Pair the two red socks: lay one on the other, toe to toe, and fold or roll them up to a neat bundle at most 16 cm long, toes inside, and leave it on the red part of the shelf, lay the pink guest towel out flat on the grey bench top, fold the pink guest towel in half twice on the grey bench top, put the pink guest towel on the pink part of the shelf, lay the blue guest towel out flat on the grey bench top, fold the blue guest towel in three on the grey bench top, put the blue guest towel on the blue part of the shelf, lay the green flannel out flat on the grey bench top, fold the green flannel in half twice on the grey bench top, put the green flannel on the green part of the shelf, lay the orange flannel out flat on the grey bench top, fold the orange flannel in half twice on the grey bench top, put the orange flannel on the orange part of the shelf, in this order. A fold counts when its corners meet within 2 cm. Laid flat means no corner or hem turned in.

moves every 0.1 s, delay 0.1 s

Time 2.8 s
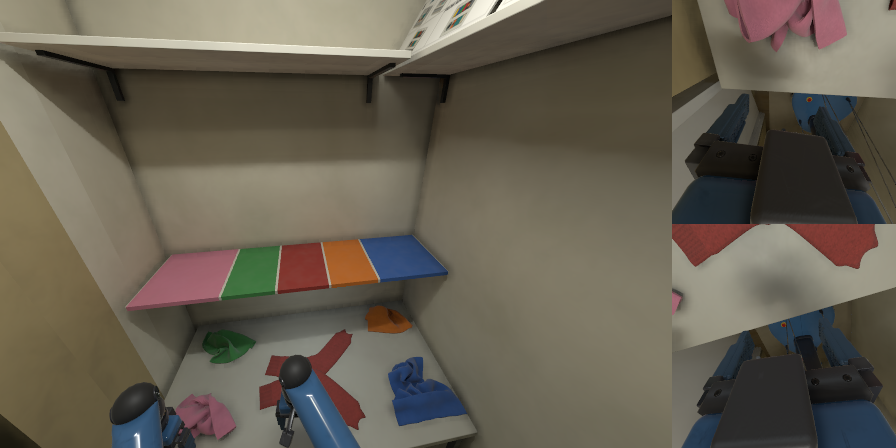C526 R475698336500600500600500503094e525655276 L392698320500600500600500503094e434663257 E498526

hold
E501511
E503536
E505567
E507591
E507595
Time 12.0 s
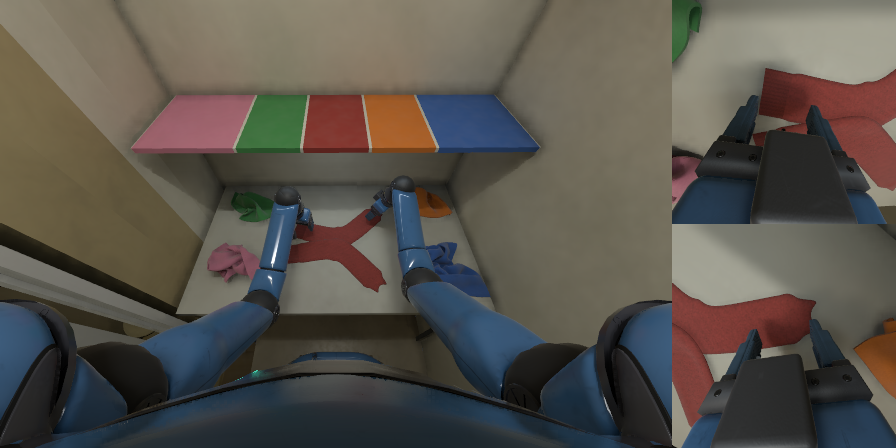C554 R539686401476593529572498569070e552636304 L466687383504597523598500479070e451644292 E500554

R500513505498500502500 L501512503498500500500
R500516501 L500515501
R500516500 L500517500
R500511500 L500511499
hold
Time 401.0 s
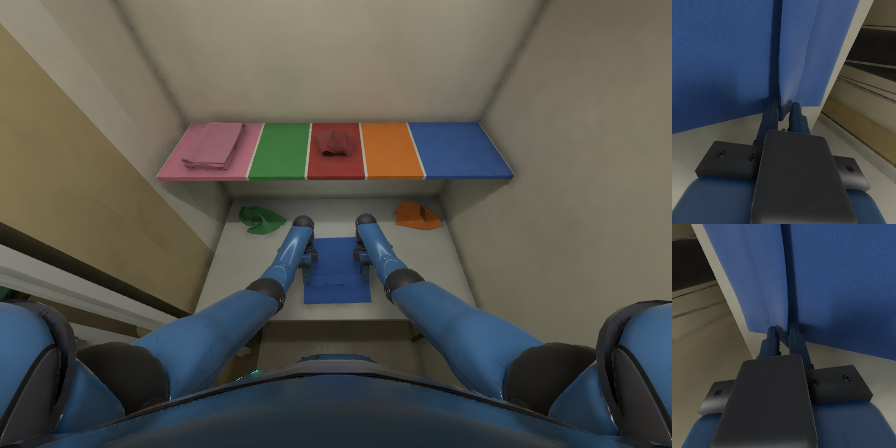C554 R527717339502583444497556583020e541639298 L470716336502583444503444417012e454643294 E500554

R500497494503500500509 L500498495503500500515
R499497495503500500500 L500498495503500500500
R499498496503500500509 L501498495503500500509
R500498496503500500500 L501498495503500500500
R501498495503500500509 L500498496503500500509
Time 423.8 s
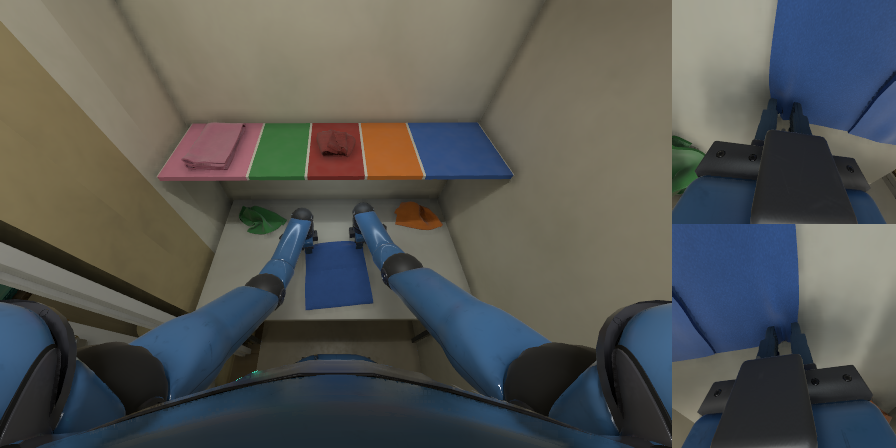C554 R524721380500600500490500599021e539631308 L469721375500600501515501401021e454640299 E500554

R501502495 L500502496
R502503496500500500494 L500501495500500500494
R502503496 L500502495
R502503495499500499497 L501502496499500500496
R501503495 L501502496
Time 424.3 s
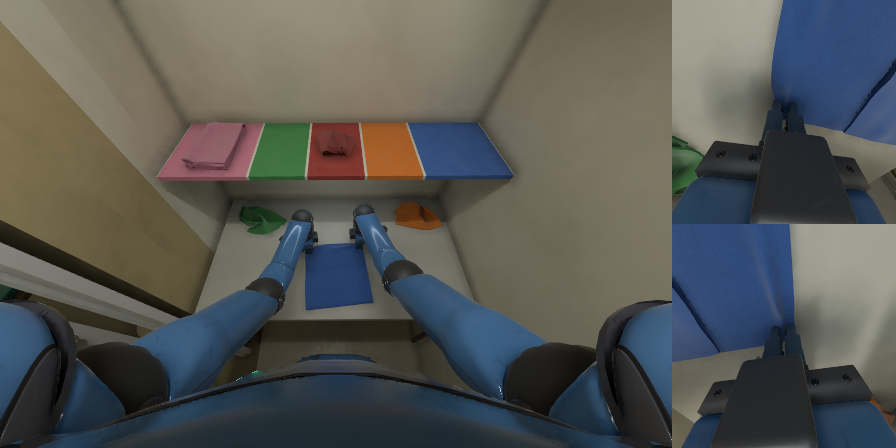C554 R524720379500600500490500599006e540634305 L469721373500600500515500401005e454641297 E500554

R501503496 L500501497
hold
R501503497500500500497 L500502498
hold
L500501498500500501500
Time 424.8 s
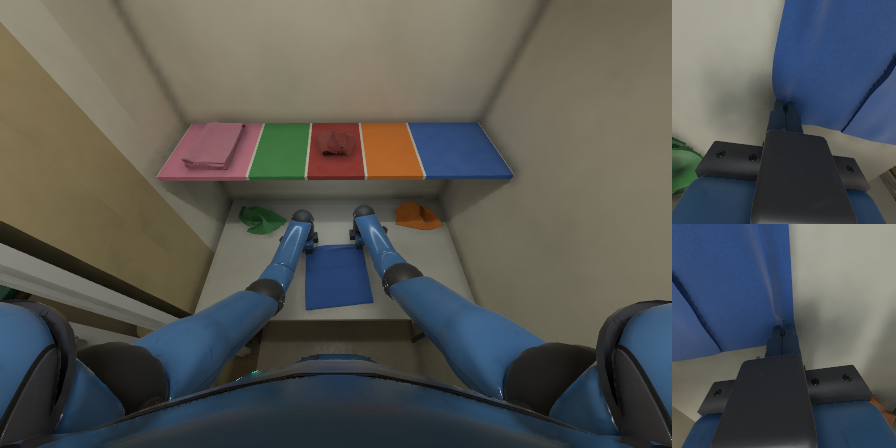C554 R524720378500600501489499599004e540635304 L469721372500600500515500401005e454641297 E500554

hold
hold
R501503498499501500507
hold
hold
hold
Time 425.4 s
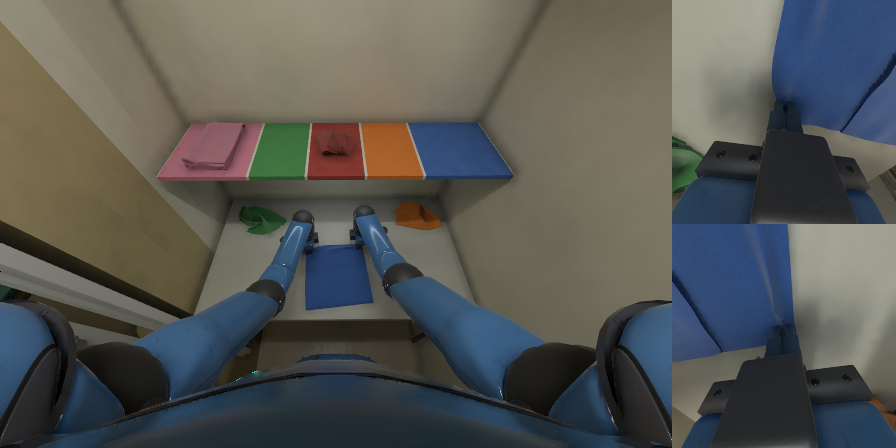C554 R524720378500600501490499600005e540635304 L469720372500600500515500401005e454642296 E500554

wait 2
R502499497 L499497498500501500500
R502495496500501500490 L499492497501502500500
R502488495502501500500 L499486496502503500500
R502482494502501500500 L500482494502504500500
R502480492503502500500 L500480492502504501500
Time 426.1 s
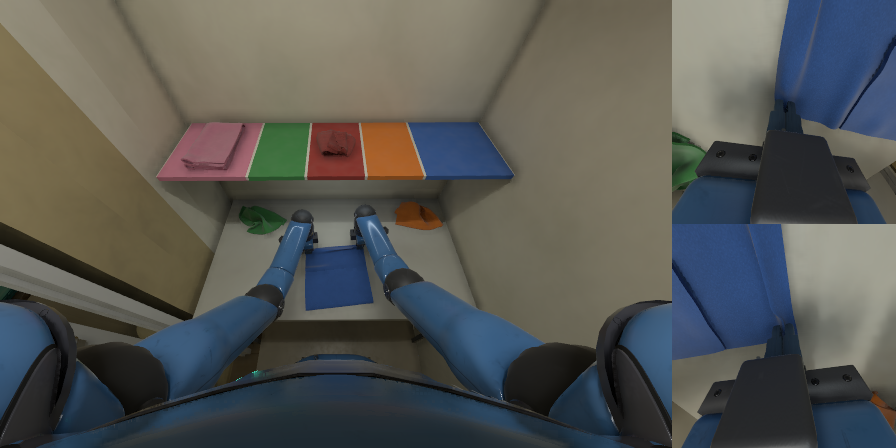C554 R525717376500600502491498600004e541640297 L469716370500600502511502401005e453645290 E500554

R502480491504502500500 L500480492503503501500
R502481489504501500500 L500480491505502501500
R502480488504500500500 L499480489505501501500
R503480487505500500500 L500481486505500500500
R503481486505500500500 L501482485505500500500
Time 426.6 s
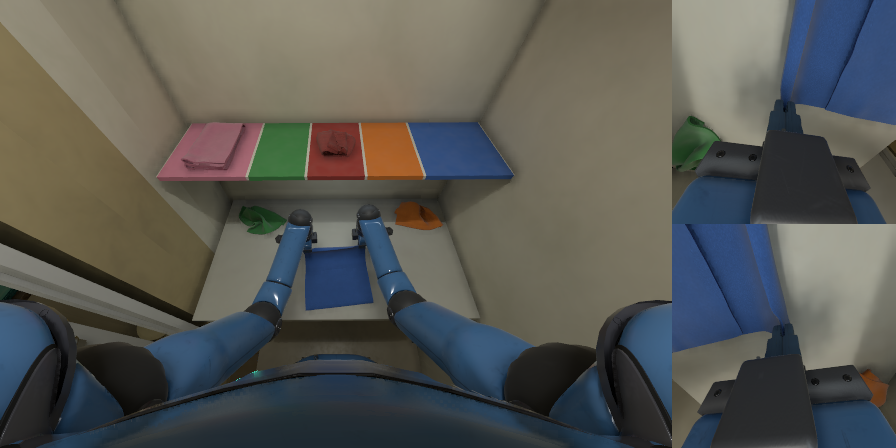C554 R526706370499600510493490599004e543647285 L469705365499599510507510401004e452650280 E500554

R502483484505500500500 L501484484505500501500
R502485483506500500500 L501487484505500501500
R502487483506501500500 L501488483506500501500
R502488483507501500500 L501488482506500501500
R502489481507500500500 L501489481506500501500
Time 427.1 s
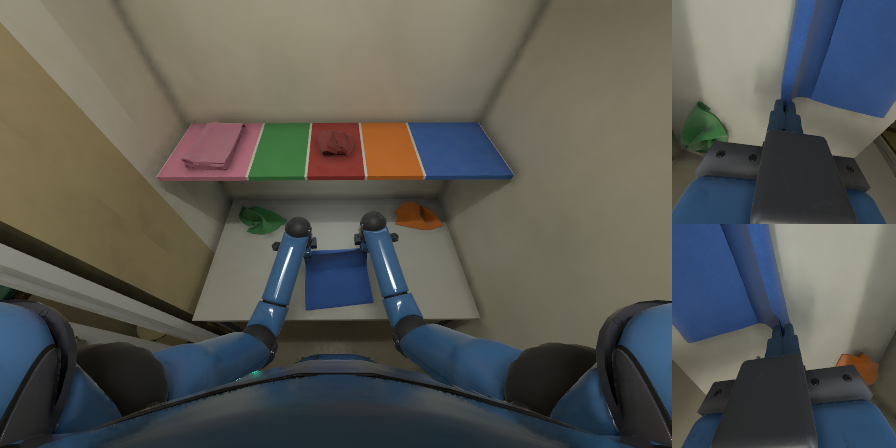C554 R526697362499598520493479598004e546653271 L470697356499598521507521402004e450654267 E500554

R502491480507500500500 L501491481507500501500
R501493480506500500500 L501492481506500500500
R501494480506500500500 L501494481505500500500
R501496484505500500500 L501496485505500501500
R501498489503500501500 L500498490
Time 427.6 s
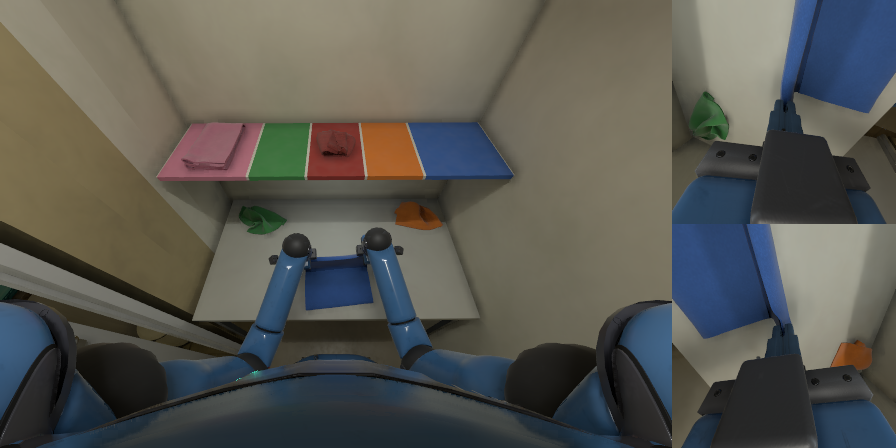C554 R527693351498595532493468594004e549656256 L471692346498595532507532406004e446656253 E500554

R501499495 L500499495501500500500
R500500499501500500500
hold
hold
hold
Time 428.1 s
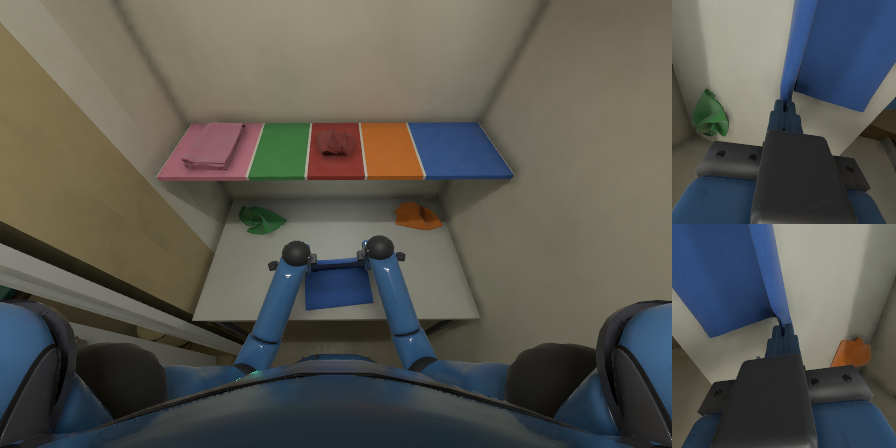C554 R527693349498594534493466594004e550656254 L471692344498594534507534406004e446656251 E500554

R501500499 L500500499
R501500496501500500500 L500501495502500501500
R501501492503500500500 L500502490504500501500
R502502488505499500500 L501503485505499500500
R503504484507499500500 L501504481506499500500
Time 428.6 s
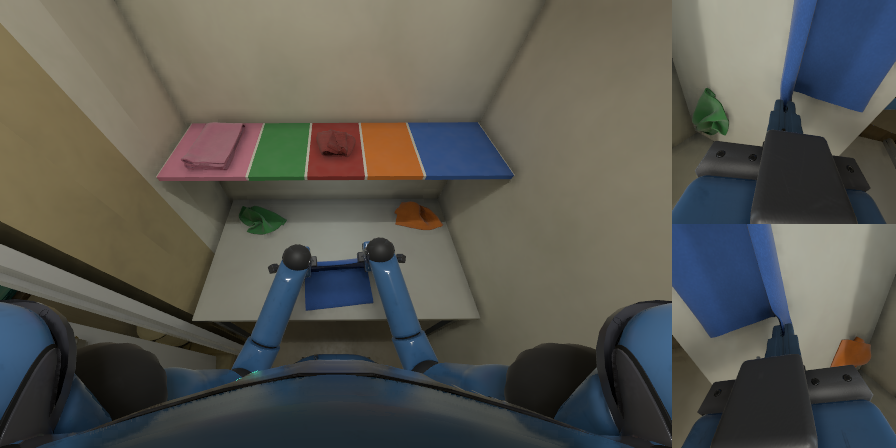C554 R527693346497593537493463593004e551656248 L471693341497593537507537408004e443656245 E500554

R503506482508499500500 L501506479507499501500
R502507482508499501500 L501507479508499501500
R502508484508499501500 L501509479508499501500
R502510485508499501500 L501510480508499501500
R502513486508500500500 L500512480508500501500
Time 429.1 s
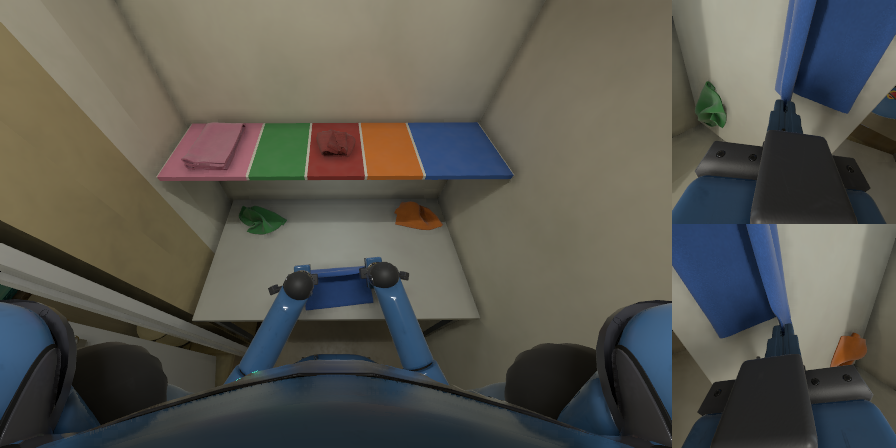C554 R528697338495587549492451587004e557655232 L472697331495587550508550414004e434654231 E500554

R502515486509500500500 L500514481508500501500
R502517486509500501500 L500517482508500501500
R503518486508500501500 L500518483508500501500
R502519487508501501500 L500519485508500501500
R501519488508501500500 L501520488507500501500
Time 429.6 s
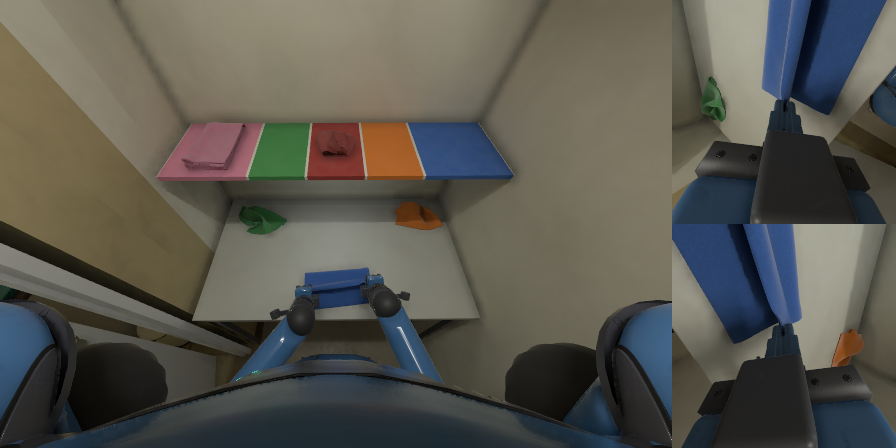C554 R529706330494578562492438578004e564651219 L472705321494578563507563423004e423650224 E500554

R501518491508500500500 L501520490506500501500
R502518493507500501500 L500518492506500501500
R502515495505500501500 L500514494505499500500
R501511496504500500500 L500511496504499500500
R501506498 L499506498
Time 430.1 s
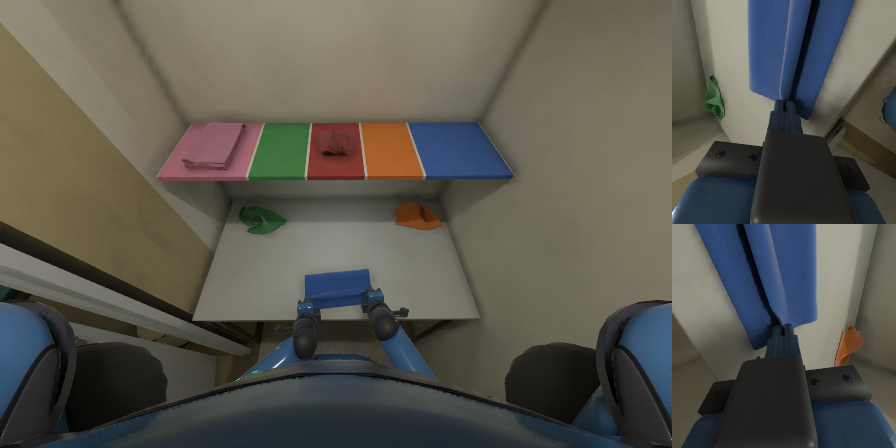C554 R530715326493570571493429570004e568649216 L473714316494570571507571430004e418650226 E500554

L499502499
hold
hold
R500496502 L499497501
R500492503499500500500 L499493502499500501500
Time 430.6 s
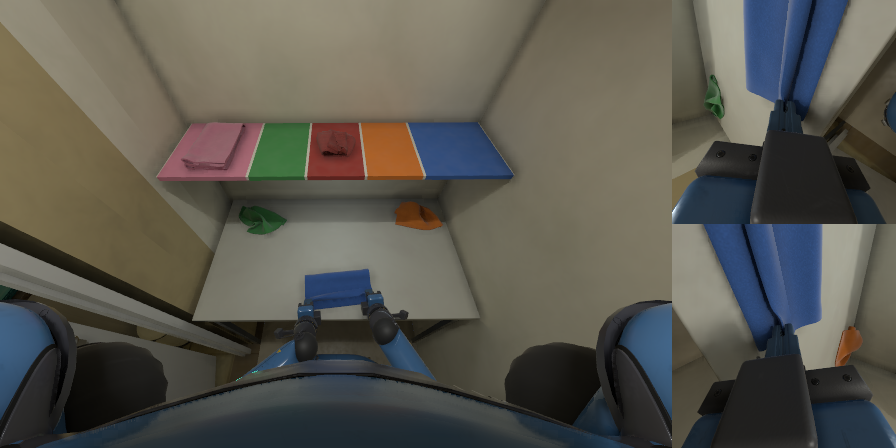C554 R530715325493569572493428569004e568649215 L473714316494569572507572431004e418649226 E500554

R501488504498500500500 L499489503498500501500
R501485505 L499486504498500500500
R500483507498501499500 L498483507498499500500
R500482509498501499500 L498482509497499500500
R500481511498500499500 L498482512
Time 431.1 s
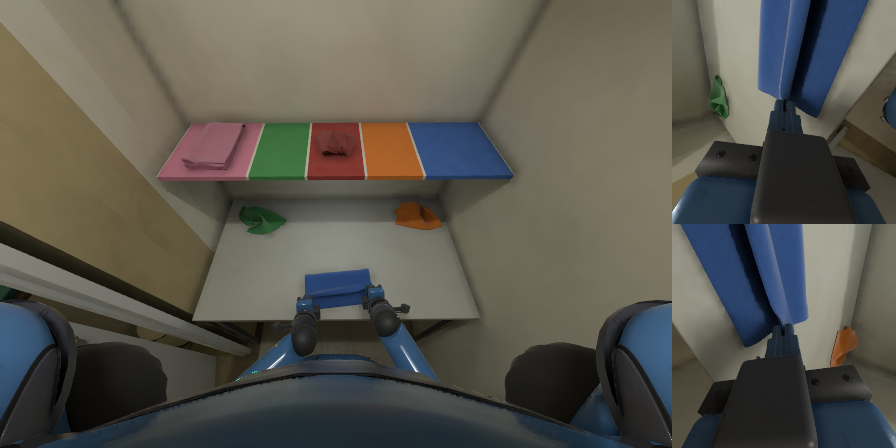C554 R529707328494572569493431572004e566650217 L472706319494572569507569428004e420650224 E500554

R500482512498500499500 L499483514498500500500
R500488510 L499488511
R500495506 L499495506
R500506499502500500500 L500506499503500501500
R500515494505500501500 L500516494505500501500
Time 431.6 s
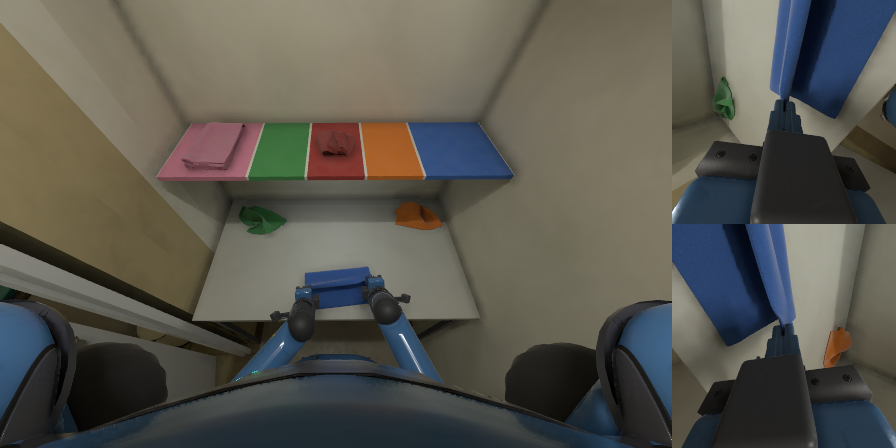C554 R529703332494573568493432573004e564651219 L472702323494573569507569428004e423651223 E500554

R501519492506500501500 L499520492505500501500
R502519493505500500500 L499519493505500501500
R501518495505500500500 L499518494505500500500
R500517496504501500500 L500517495504500500500
R500513497503501500500 L500514496503500501500
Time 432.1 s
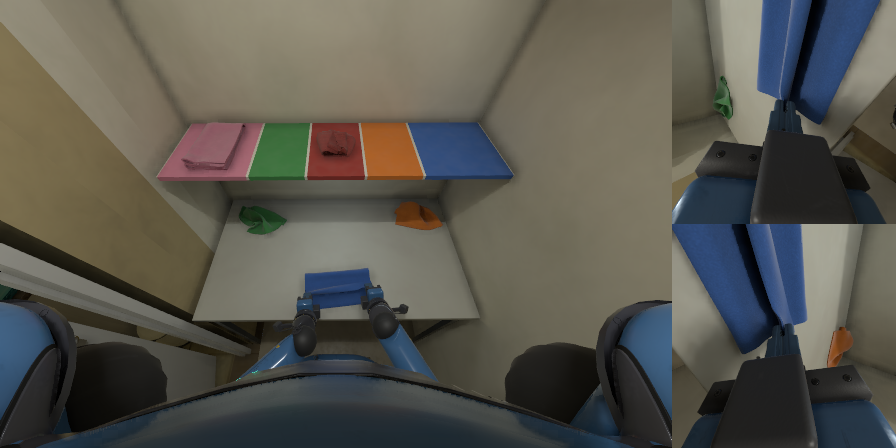C554 R529713329493566575493425566004e567650217 L472712320493566575506575434004e419650225 E500554

R501510497503500500500 L500510497503500501500
hold
R501502499
L499501499
hold
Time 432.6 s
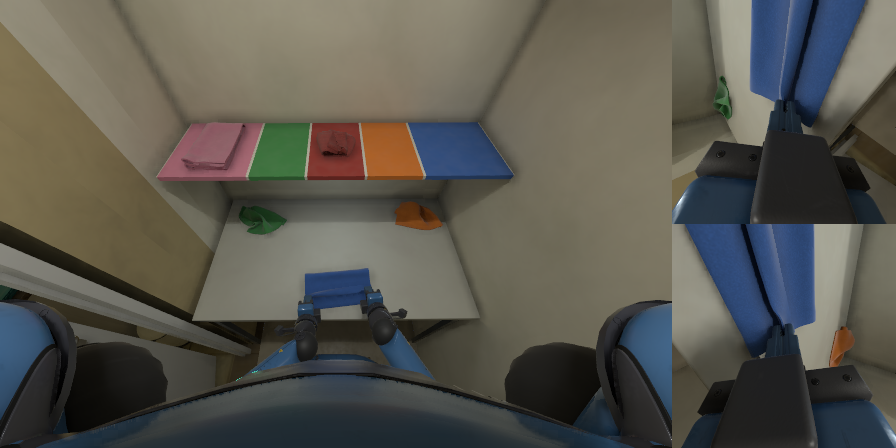C554 R529715328493565576493424564004e567650217 L472715319493564576506577436004e419650226 E500554

R500499501500500500515 L499500500500499500513
R500497503500500500513 L499498502
R501494505501501500530 L499495504500500500530
R501493505 L499494505
R500493505500500500534 L500493505500500500540
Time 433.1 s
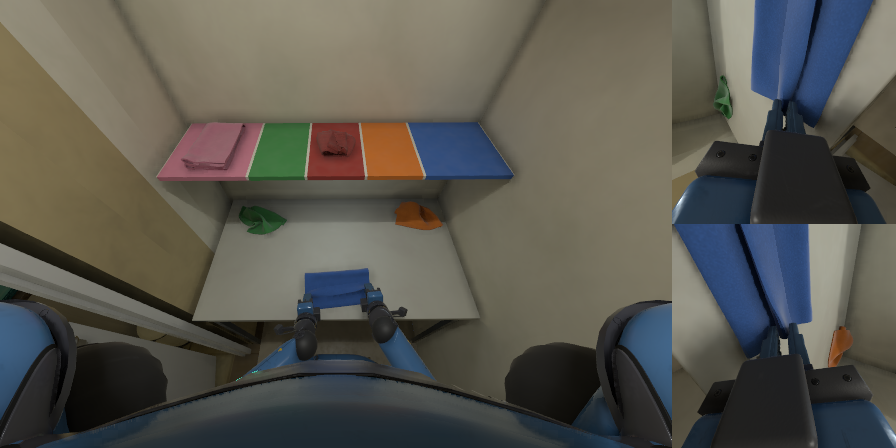C554 R529713330493564576494423564022e567650217 L472713321493564576506577436024e420650225 E500554

R499493506 L500493506500500500527
R499494505 L499494505
R499496503 L500496503
hold
hold
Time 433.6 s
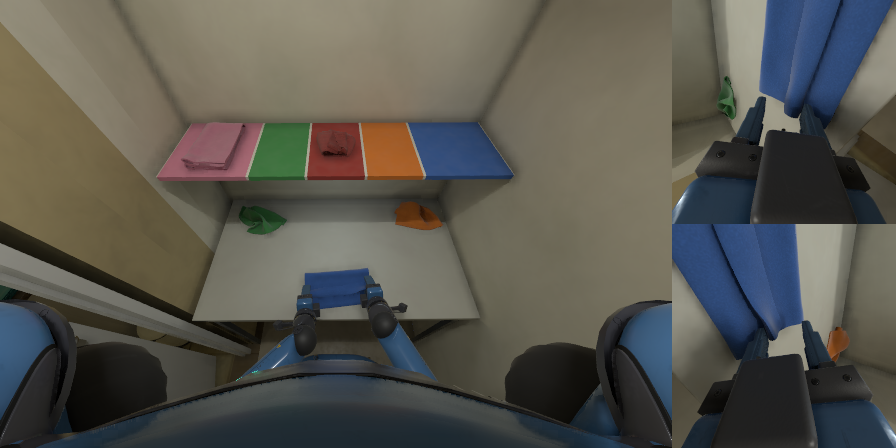C554 R529711332493564576494423564050e566650218 L472711323493564576506577436051e421650225 E500554

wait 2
R500500499498500500504 L500500500498500500503
R500499497495500499511 L500499500495500500511
R501499496492500499500 L500499500492500499500
R501500495490500499520 L500499500490500499517
R500500495489500499500 L500499500489500499500
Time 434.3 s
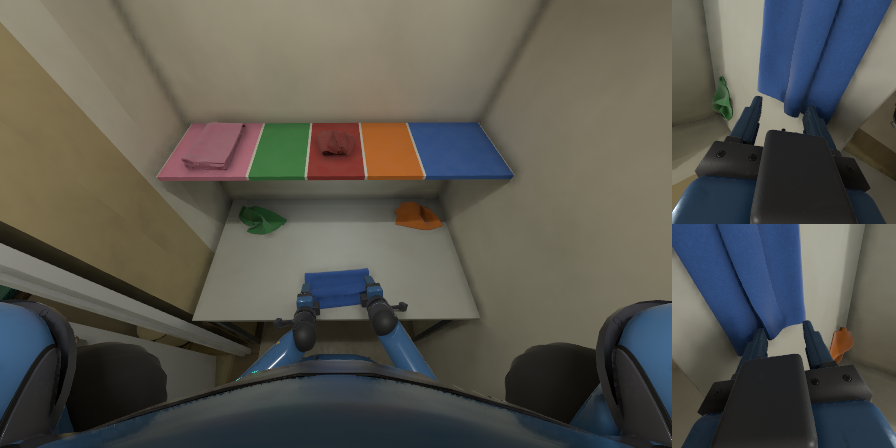C554 R529711330494571570493430571066e565651218 L472711323493571570507571429068e423651224 E500554

R500500495488500499506 L500500499488499499507
R500500497487500499500 L500500500487499499500
R500500499487500499504 L501500500487500498504
R500501500488500499500 L501501501488501498500
R500503501488500498504 L500503501488500499504
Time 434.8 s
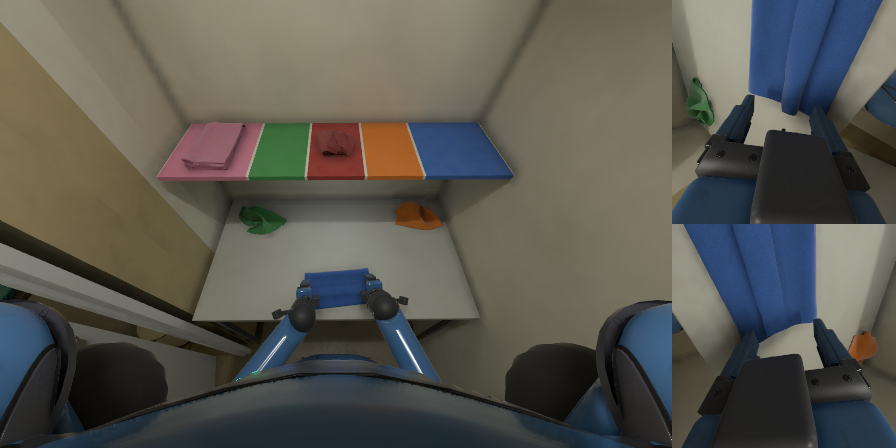C554 R529711329495585552492448585080e560653225 L472711323495585552508552415080e431653227 E500554

R500505501487500498500 L500504501487500499500
R500505501487500499504 L500504501487500499504
R500505501488500499500 L499505501488500499500
R500505502488500499500 L500506502488500499500
R500507502487500499500 L500507501487500499500
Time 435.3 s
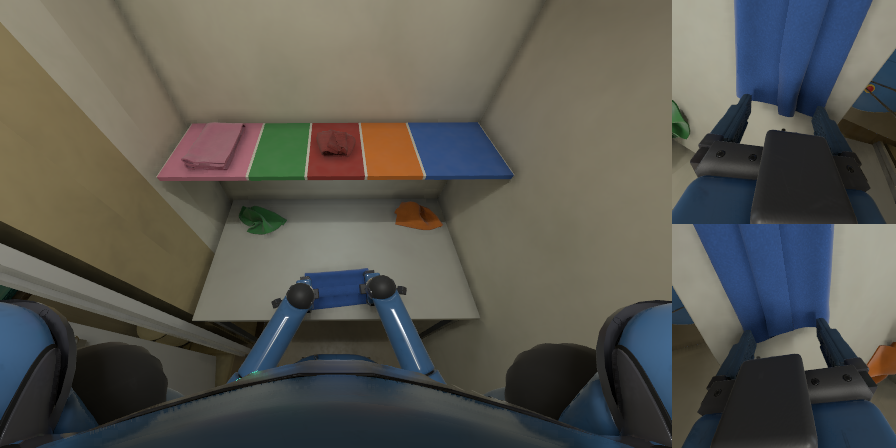C554 R529713329497595531491469595088e555656236 L472713323497595531509531405088e438655235 E500554

R500508501487500498500 L500508501488500499500
R500509501489500498500 L500509501489500499500
R500509500490500499500 L500509500490499499500
R500507500493500500500 L500508500493499499500
R501505500496500500500 L500506500496500500500
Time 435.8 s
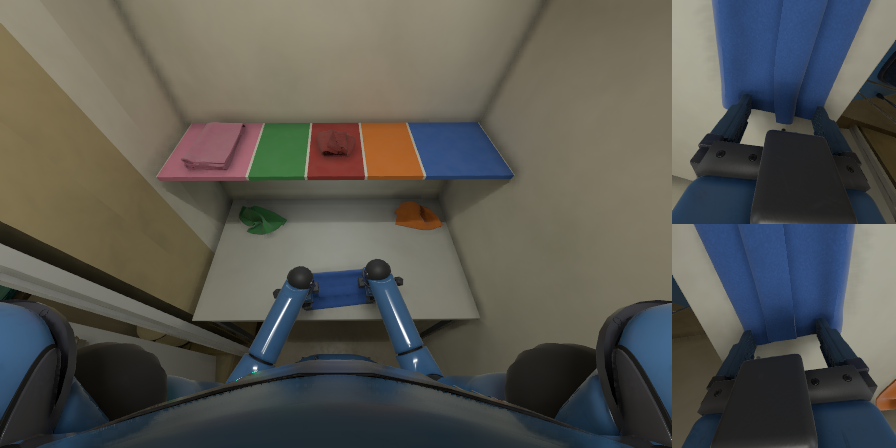C554 R529718329499599510490490599088e552656247 L472718324499599510510511401088e443656244 E500554

L500503499
hold
hold
hold
R500501499502500500497 L500500499502500500497
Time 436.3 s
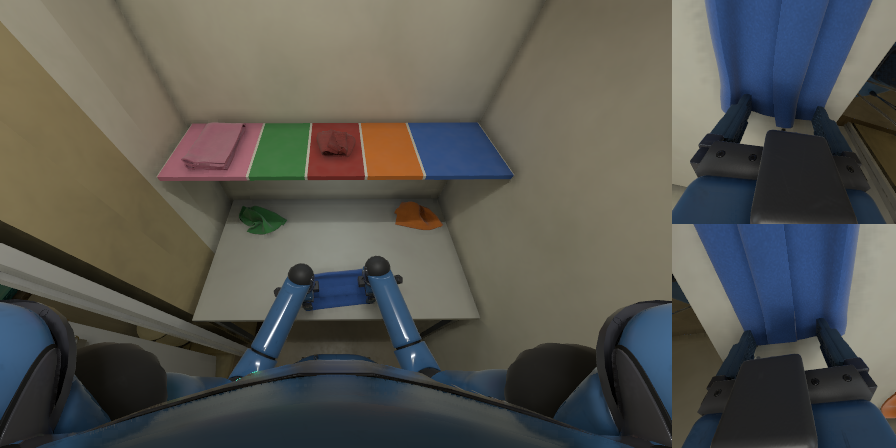C554 R529719330499600508490492599088e552656248 L472719324499600508510508401088e443656245 E500554

R500500498504500500491 L500499499503500500490
R500500497 L500499498503500500500
R500500496502500500490 L500500497502500500490
R500501495 L500501496501500500490
R500502495501500500490 L500501496501500500490
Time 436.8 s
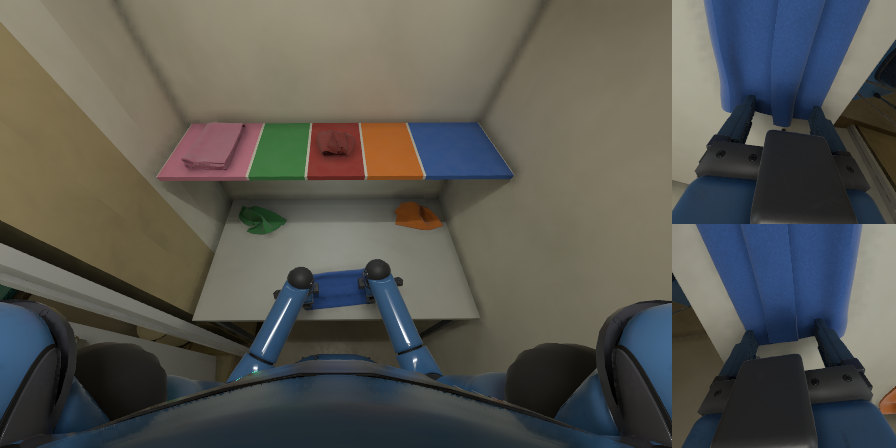C554 R529719329499599512490488599078e553656245 L472719323499599512510512401072e442656242 E500554

R501501496501500500490 L500500496501500500492
R501500496501500500490 L501500495501500500490
R501501495502500500500 L501501495502500501500
R501501495503500500490 L501501495503500501490
R500501495503500500500 L500500496503500500500
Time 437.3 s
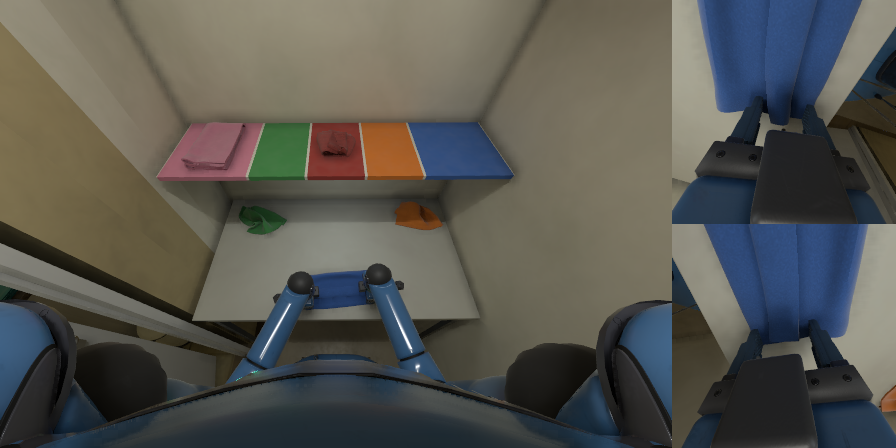C554 R530719326499599515490485598067e554656241 L472719320498599515510515402052e440656238 E500554

R500501495503500501500 L500500496503500500495
R500501496505500501490 L500500496504500500500
R500501495505500500490 L501500496505500501493
R500501495506500500490 L501500496506500501500
R501502496506500501500 L500500496506500500494
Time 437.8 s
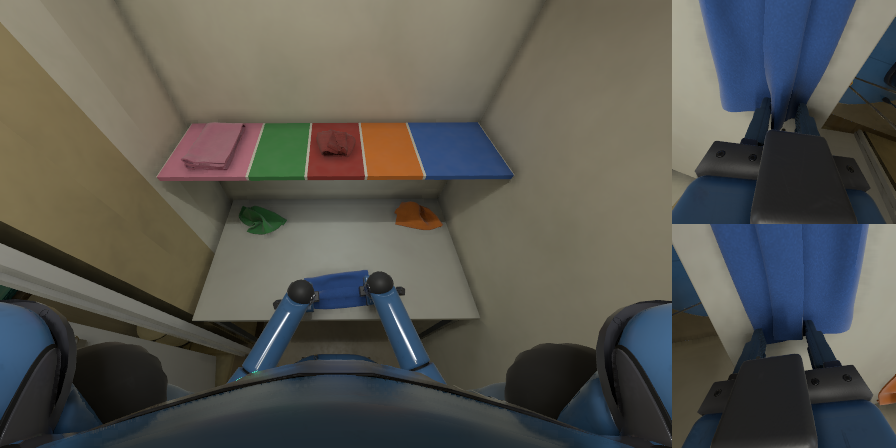C554 R530718324499598522490478597057e556655235 L472719318497597522510523403036e437655233 E500554

R501502496506500501500 L500500496506500500500
R500502498506500501490 L500499497505500501500
R500502498504500500490 L500500499503500501500
R500502500502500500494
hold
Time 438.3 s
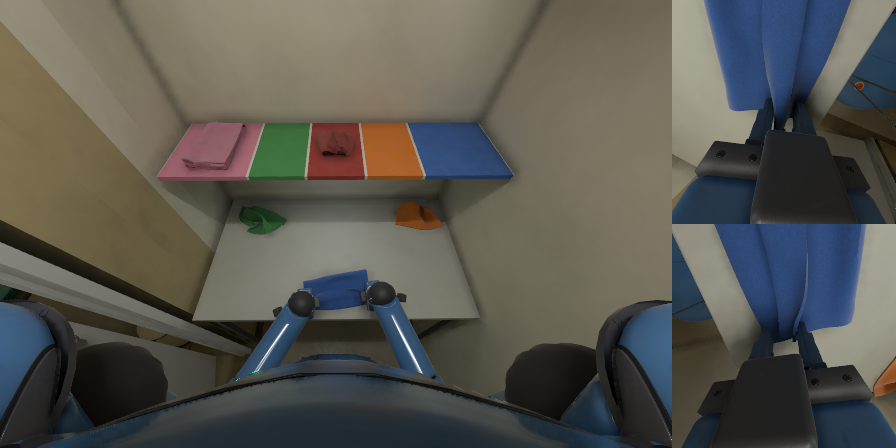C554 R530719322498595530491470595031e558654230 L472718317497595531509531405030e434654230 E500554

R500501501501500500497 L500500500
hold
R500501501500500500500
hold
hold
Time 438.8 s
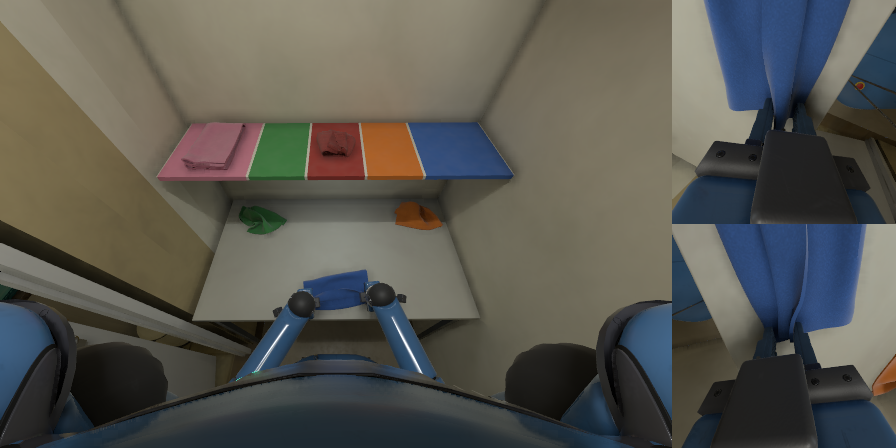C554 R530719323497595530491469595028e558655230 L472718316497595531509531405030e434654230 E500554

hold
R501501500501500500505
L500501500
R500501501500500500500
L500501500
R501502500500500500497
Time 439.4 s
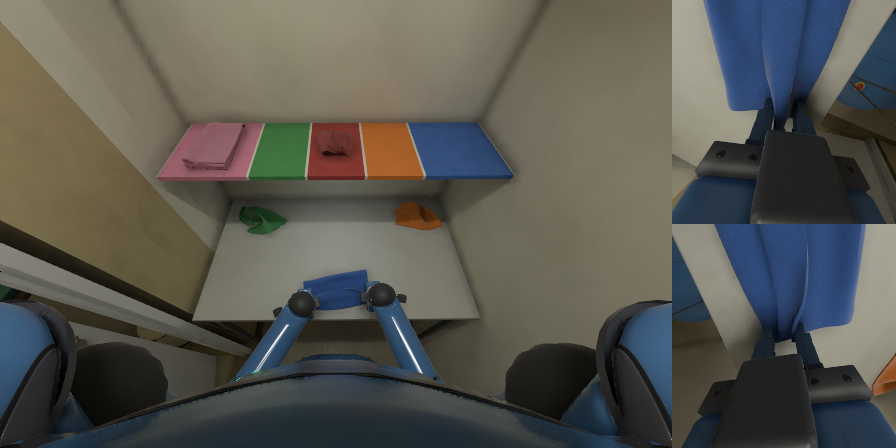C554 R530719323497595531491469595032e558654230 L472719316497595531509531405030e434654230 E500554

hold
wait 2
R500501500
hold
hold
L500501501497500499500
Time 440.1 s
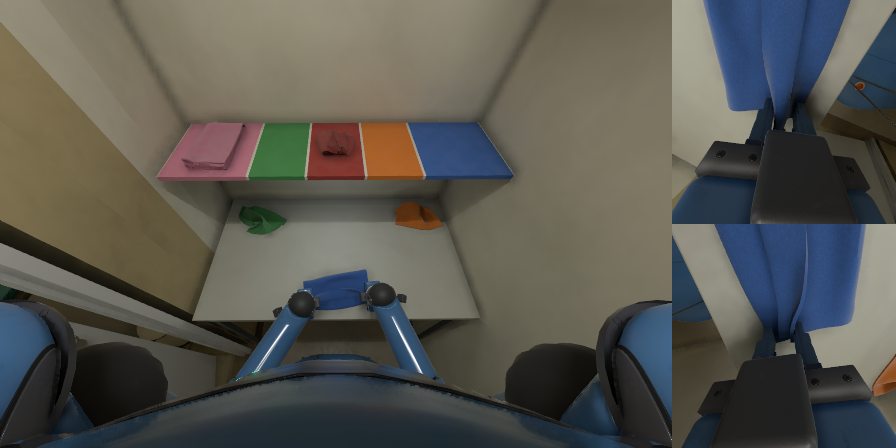C554 R530719322497595531491469595029e558654230 L472719316497595531509531405030e434654230 E500554

L500502501494500499504
L500502501493500499500
L500502501493500500503
L500502502493500500500
L500502502493500499504
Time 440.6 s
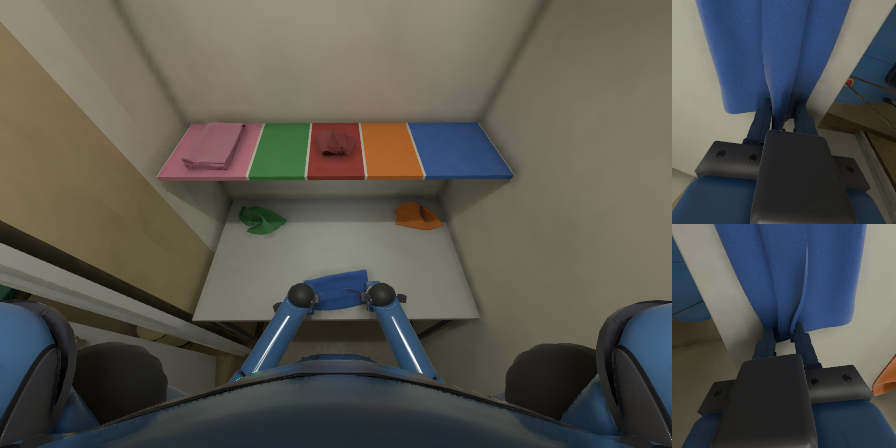C554 R530719323497595531491469595029e558654230 L472719317498598519510519402034e438655235 E500554

L499502503494500499500
L499502503495500500511
L500501504496500500500
L500502504496500500508
L499501505497500500500
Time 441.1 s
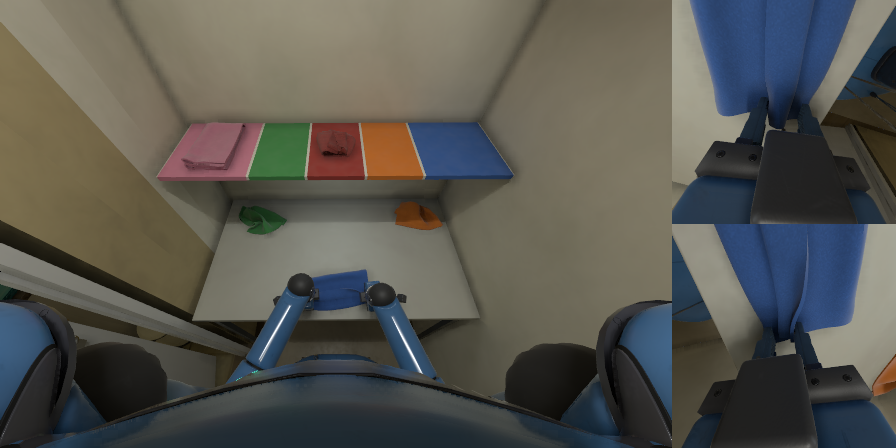C554 R530719323497595531491469595029e558654230 L472719318499600510510510401052e441656240 E500554

L499501505498500500507
L499502504
L500501504499500500507
L500501505499500500500
L499501505499500500500
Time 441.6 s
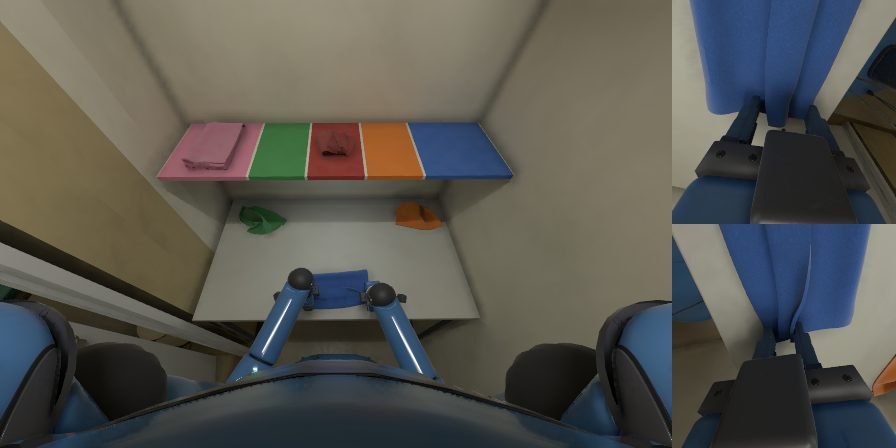C554 R530719323497595531491469595029e558654230 L472719321499600507510507401066e442656243 E500554

hold
L500501501
hold
hold
R501499499497500499500
R501497498494500499497
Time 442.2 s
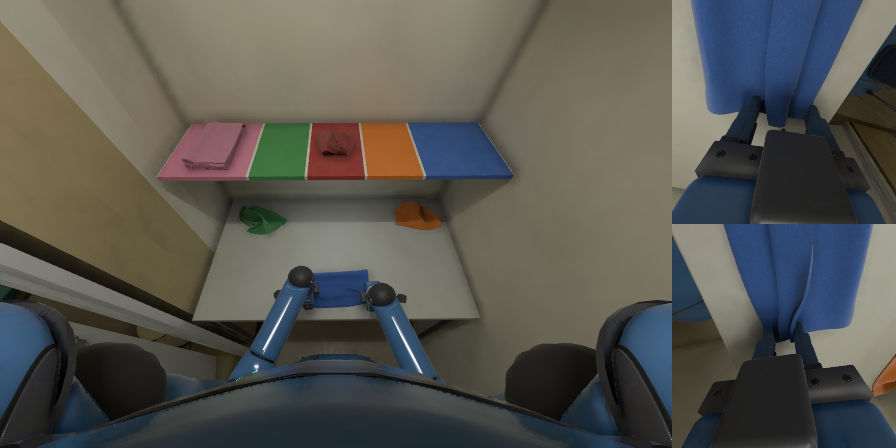C554 R530719322497595530491470595029e558655230 L472719321499600507510507401066e443656243 E500554

R500495499493500499500
R499494500492500499495
R499494500493500500505
R499495500494500500490
R499497502495500499491
